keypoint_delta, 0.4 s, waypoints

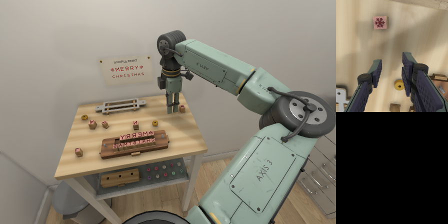R 11 408 474, 0 100 0, 34 0 -94, 33. Base. Camera 475, 0 68 73, 100 0 0

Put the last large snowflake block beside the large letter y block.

R552510542502500495502500504 B500500500
